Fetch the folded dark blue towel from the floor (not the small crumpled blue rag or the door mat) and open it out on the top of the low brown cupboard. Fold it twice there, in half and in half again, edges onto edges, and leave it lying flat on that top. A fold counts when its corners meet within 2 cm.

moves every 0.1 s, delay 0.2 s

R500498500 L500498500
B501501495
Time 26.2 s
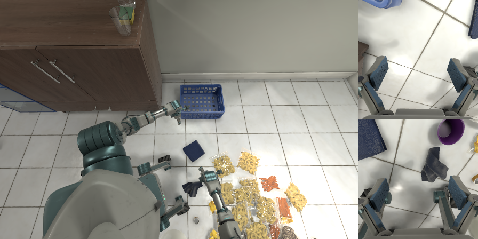C569 R537762245500600500539500408096e544660181 L489760355500600500539500408096e425681313 E567569

B502505482
R500499499 B504509466
B507513451
B509516441
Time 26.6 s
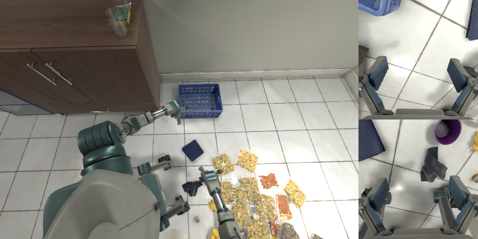C569 R537762246500600500539500408096e544660183 L489760356500600500539500408096e424681313 E567569

B509517435
L499498499 B509517435
B508516440
B507513449
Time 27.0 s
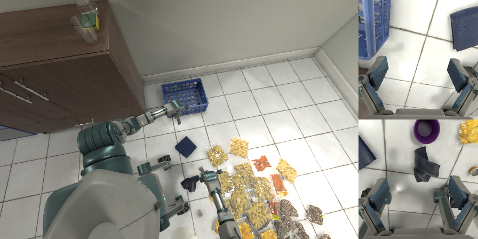C569 R537762245500600499539500408096e544660181 L490760356500600500539500408096e425681313 E567569

B505509463
B503505480
hold
hold
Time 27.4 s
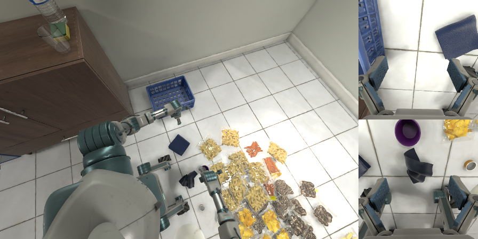C569 R537762245500600500539500408096e544660181 L489760355500600500539500408096e424681313 E567569

hold
hold
hold
R498502500e492514495 L498502499
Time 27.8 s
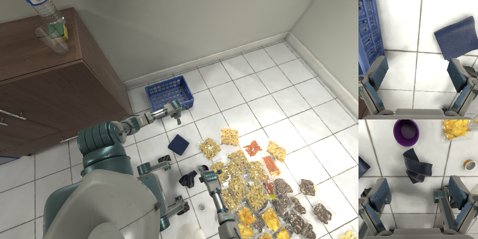C569 R537762245500600500539500408096e544660181 L489760355500600500539500408096e425681313 E567569

R496510499500500501500e477539483 L496510498500500501500e500507505
R495519497e467557478 L496518498e499513508
R499521497e464558482 L499518499e499517509
R502515499e464551488 L502514500e499516508
